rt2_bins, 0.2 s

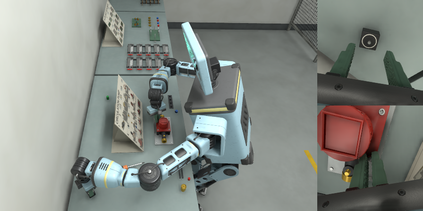R 365 11 65, -13 6 -99, 69 72 -5, 8. L 550 573 64, -1 0 -100, -82 57 0, 50. Base. Camera 88 1047 1260, 18 -69 -70, -95 -30 4

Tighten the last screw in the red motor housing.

0 128 128 128 116 130 43 255 128 128 128 128 128 128 140 128 128 128
